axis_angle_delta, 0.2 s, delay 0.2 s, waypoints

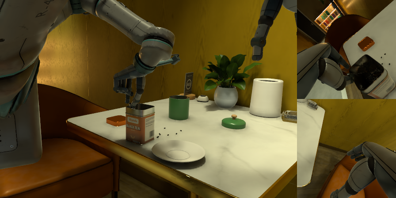R 514 -250 1047, 0 0 -100, 99 -15 0, 93, tips 15 -10 122, 21 103 119, 4 105 123, -13 105 119, -28 102 98. L 406 180 883, -4 15 -99, 27 -95 -15, 3, tips 15 -32 122, 16 -63 122, 6 -37 87, -8 -31 78, -18 -32 70. Camera 107 -544 1058, 44 88 -21, 90 -44 2

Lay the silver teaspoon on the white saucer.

right position: 0.1 0.0 0.0; thumb: 0.0 0.0 0.0
left position: -0.4 0.0 -0.2; rotation: -0.37 -0.05 0.93 8.9; gripper: 0.1; thumb: 0.0 -0.1 0.0; index: 0.0 0.1 0.0; middle: 0.0 0.0 0.0; ring: 0.0 0.0 0.0; little: 0.0 0.0 0.0
